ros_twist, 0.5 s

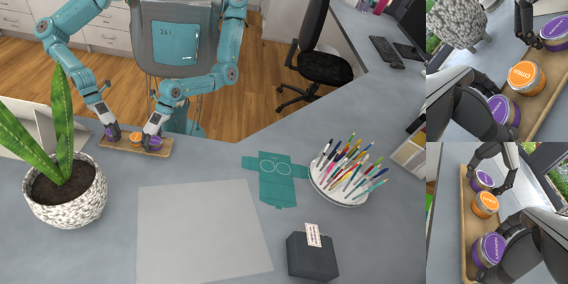R 458 -251 32, 0 0 -100, 79 61 0, 63, tips 15 8 124, 21 86 125, 4 86 125. L 505 -87 31, -1 0 -100, -85 53 1, 63, tips 15 -8 124, 21 -86 125, 4 -86 125. Base. Camera 1165 -6 773, -66 16 -74, 10 99 12

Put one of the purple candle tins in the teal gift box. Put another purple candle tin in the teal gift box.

right_twist: {linear: {x: 0.000, y: 0.000, z: 0.000}, angular: {x: 0.00, y: 0.00, z: 0.00}}
right_gripper: {position: 0.038}
right_thumb: {thumb_x: 0.002, thumb_y: 0.020, thumb_z: -0.002}
right_index: {index_x: 0.000, index_y: -0.014, index_z: -0.002}
right_middle: {middle_x: 0.000, middle_y: -0.006, middle_z: -0.001}
left_twist: {linear: {x: 0.000, y: 0.000, z: 0.000}, angular: {x: 0.00, y: 0.00, z: 0.00}}
left_gripper: {position: 0.037}
left_thumb: {thumb_x: 0.001, thumb_y: -0.024, thumb_z: -0.003}
left_index: {index_x: 0.000, index_y: 0.013, index_z: -0.002}
left_middle: {middle_x: 0.000, middle_y: 0.005, middle_z: -0.001}
cmd_vel: {linear: {x: 0.000, y: 0.000}, angular: {z: 0.000}}
